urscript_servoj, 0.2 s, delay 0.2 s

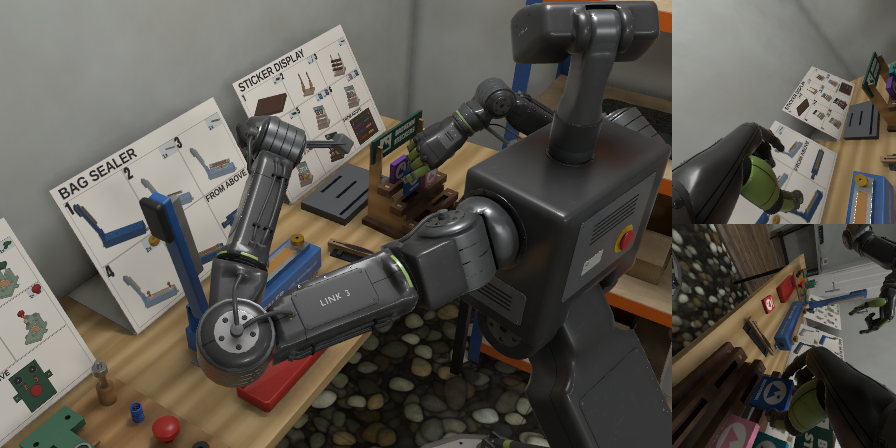R joints 32 45 -26 132 70 -74 -56, 413 -120 144, 61 9 -78, -18 98 -3, 30, tips 15 15 124, 15 75 126, 6 45 62, -10 43 56, -22 42 51. L joints 63 78 -37 132 75 -60 24, 439 235 299, 39 -11 -91, -78 48 -39, 41, tips 15 -8 124, 14 -85 125, 6 -43 74, -10 -41 66, -21 -39 60. Torso joints 381. Base. Camera -406 836 946, 60 -53 -60, -67 -75 0
servoj([0.5509, 0.7923, -0.4508, 2.3065, 1.2271, -1.2838, -0.9760]) # right
rq_move(176) # right
set_thumb([0.015, 0.015, 0.124]) # right
set_index([0.015, 0.075, 0.126]) # right
set_middle([0.006, 0.045, 0.062]) # right
set_ring([-0.010, 0.043, 0.056]) # right
set_little([-0.022, 0.042, 0.051]) # right
servoj([1.1077, 1.3562, -0.6484, 2.3044, 1.3170, -1.0435, 0.4201]) # left
rq_move(146) # left
set_thumb([0.015, -0.008, 0.124]) # left
set_index([0.014, -0.085, 0.125]) # left
set_middle([0.006, -0.043, 0.074]) # left
set_ring([-0.010, -0.041, 0.066]) # left
set_little([-0.021, -0.039, 0.060]) # left
set_torso([0.381])
set_base([0.000, 0.000, 0.0000])

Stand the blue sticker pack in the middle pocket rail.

servoj([0.5410, 0.7935, -0.4575, 2.3039, 1.2167, -1.2764, -0.9848]) # right
rq_move(215) # right
set_thumb([0.016, 0.027, 0.124]) # right
set_index([0.016, 0.063, 0.124]) # right
set_middle([0.006, 0.045, 0.063]) # right
set_index([0.014, -0.086, 0.125]) # left
